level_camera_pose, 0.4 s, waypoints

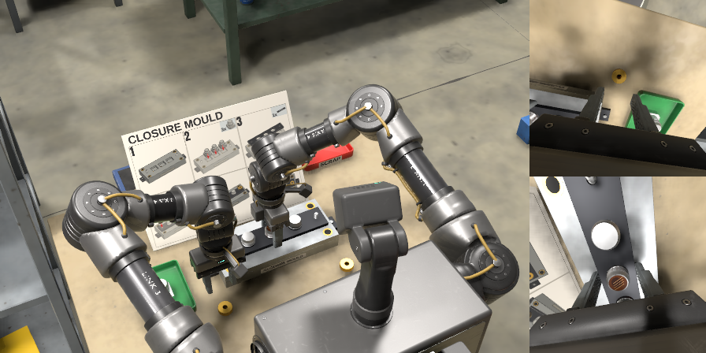R -22 1382 1136, 0 100 0, 41 0 -91, 58. L -135 1343 963, 0 100 -1, -91 0 -41, 46. Base. Camera 2299, -2 72 69, 100 3 0
R495845534500600500541500409058 L466836491500600499409500459046 B500500500

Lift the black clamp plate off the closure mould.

R494842534500600500541500409048
